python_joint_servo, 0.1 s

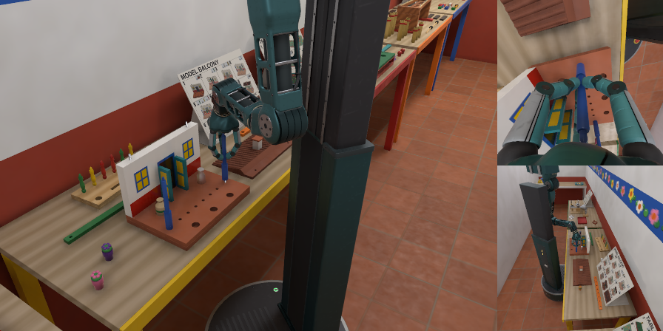R joints 80 -21 114 -13 -56 -160, 102 -240 132, 0 1 -100, 12 99 1, 7, tips 0 -9 152, 11 6 152, -12 7 152. Torso joints 842. Base. Camera 424 821 774, -30 -79 -53, -94 35 0
arm.servo_j([1.395, -0.361, 1.985, -0.226, -0.970, -2.785])
arm.gripper.move(0.007)
arm.move_thumb(0.000, -0.009, 0.152)
arm.move_index(0.011, 0.006, 0.152)
arm.move_middle(-0.012, 0.007, 0.152)
torso.move(0.842)
base.move(0.000, 0.000, 0.000)

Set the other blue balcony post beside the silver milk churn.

arm.servo_j([1.394, -0.359, 1.977, -0.227, -0.964, -2.782])
arm.gripper.move(0.000)
arm.move_thumb(0.000, -0.002, 0.148)
arm.move_index(-0.001, 0.003, 0.146)
arm.move_middle(0.000, 0.001, 0.145)
